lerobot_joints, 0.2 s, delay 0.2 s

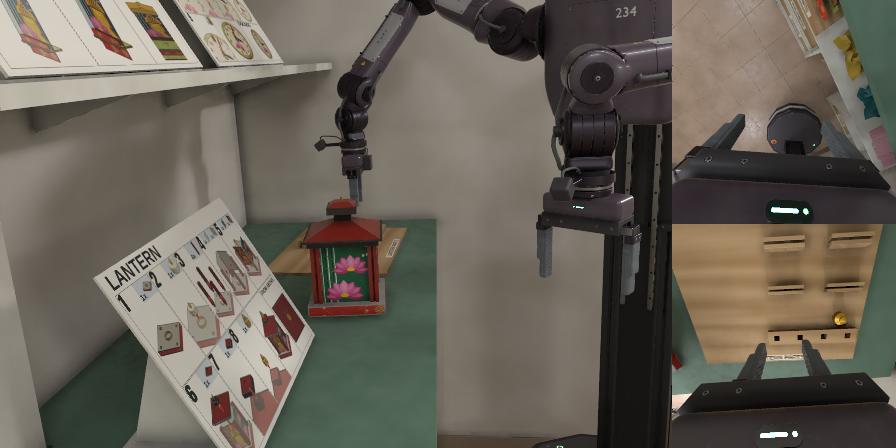R joints 12 118 -68 102 -33 18 -35, 214 -609 133, 0 1 -100, -80 -59 0, 50. L joints 83 33 -92 88 -83 -6 145, 503 144 160, 0 0 -100, 0 -100 0, 110. Torso joints 831. Base. Camera 1336 541 479, -65 -72 -25, -73 68 -7
{"right_j1.pos": 12.3, "right_j2.pos": 118.1, "right_j3.pos": -67.5, "right_j4.pos": 102.2, "right_j5.pos": -33.3, "right_j6.pos": 17.6, "right_j7.pos": -35.4, "right_grip.pos": 46, "left_j1.pos": 82.9, "left_j2.pos": 33.2, "left_j3.pos": -92.4, "left_j4.pos": 88.5, "left_j5.pos": -83.4, "left_j6.pos": -5.7, "left_j7.pos": 145.1, "left_grip.pos": 100, "t1.pos": 831.3, "forward.pos": 0.0, "left.pos": 0.0, "turn_left.pos": 0.0}

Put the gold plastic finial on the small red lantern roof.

{"right_j1.pos": 11.8, "right_j2.pos": 114.4, "right_j3.pos": -81.5, "right_j4.pos": 91.5, "right_j5.pos": -20.9, "right_j6.pos": 22.2, "right_j7.pos": -39.9, "right_grip.pos": 46, "left_j1.pos": 82.9, "left_j2.pos": 33.2, "left_j3.pos": -92.4, "left_j4.pos": 88.4, "left_j5.pos": -83.4, "left_j6.pos": -5.7, "left_j7.pos": 145.0, "left_grip.pos": 100, "t1.pos": 831.3, "forward.pos": 0.0, "left.pos": 0.0, "turn_left.pos": 0.0}
